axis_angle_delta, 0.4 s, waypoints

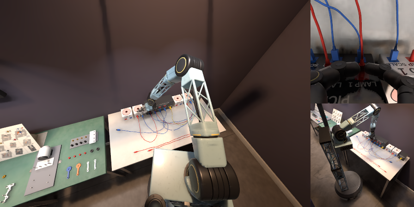R 657 334 986, 9 12 -99, -40 92 8, 6, tips 0 -16 156, 30 126 155, 0 13 160, -30 126 155. Base. Head 6 53. Camera 14 211 1994, 60 6 -80, 10 -100 0

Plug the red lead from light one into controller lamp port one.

position: -0.7 -0.2 1.3; rotation: 0.38 -0.89 0.26 3.7; gripper: 3.0; thumb: 0.0 -1.2 0.2; index: 0.0 -0.1 0.0; middle: 0.0 1.3 -0.1; ring: 0.0 -0.1 0.0
base: 0.0 0.0 0.0
